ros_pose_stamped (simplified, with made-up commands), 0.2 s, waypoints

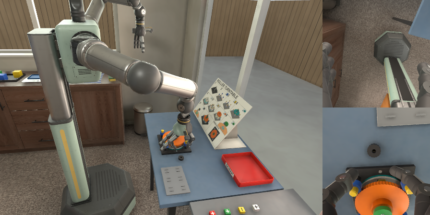R 450 -419 76, 0 0 -100, -99 15 0, 49, tips 0 -38 145, 23 102 129, 0 29 147, -23 100 131. L 420 269 415, 0 0 -100, 0 -100 0, 126, tips 0 76 145, 23 -74 147, 0 -74 147, -23 -74 147. Base. Camera 91 -1064 696, 31 82 -48, 94 -34 4
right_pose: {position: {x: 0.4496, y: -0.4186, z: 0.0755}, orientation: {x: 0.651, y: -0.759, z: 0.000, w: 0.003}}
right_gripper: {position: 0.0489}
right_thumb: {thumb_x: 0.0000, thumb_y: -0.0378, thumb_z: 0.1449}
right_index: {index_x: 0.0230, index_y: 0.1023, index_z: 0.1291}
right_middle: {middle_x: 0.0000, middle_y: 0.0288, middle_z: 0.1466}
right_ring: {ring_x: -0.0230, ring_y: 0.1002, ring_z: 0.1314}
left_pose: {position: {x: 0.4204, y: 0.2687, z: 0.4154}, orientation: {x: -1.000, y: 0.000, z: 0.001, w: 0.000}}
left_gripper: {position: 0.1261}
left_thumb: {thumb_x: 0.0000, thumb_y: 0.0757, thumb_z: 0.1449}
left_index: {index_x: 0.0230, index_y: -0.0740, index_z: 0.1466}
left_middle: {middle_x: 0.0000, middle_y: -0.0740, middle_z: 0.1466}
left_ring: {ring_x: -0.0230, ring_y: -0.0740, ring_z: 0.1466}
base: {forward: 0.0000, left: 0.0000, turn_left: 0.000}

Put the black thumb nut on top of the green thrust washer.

right_pose: {position: {x: 0.4483, y: -0.4312, z: 0.0665}, orientation: {x: 0.647, y: -0.762, z: 0.000, w: 0.003}}
right_gripper: {position: 0.0415}
right_thumb: {thumb_x: 0.0000, thumb_y: -0.0348, thumb_z: 0.1449}
right_index: {index_x: 0.0230, index_y: 0.1013, index_z: 0.1301}
right_middle: {middle_x: 0.0000, middle_y: 0.0228, middle_z: 0.1456}
right_ring: {ring_x: -0.0230, ring_y: 0.1011, ring_z: 0.1304}
left_pose: {position: {x: 0.4205, y: 0.2687, z: 0.4154}, orientation: {x: -1.000, y: 0.000, z: 0.001, w: 0.000}}
base: {forward: -0.0002, left: 0.0001, turn_left: 0.000}
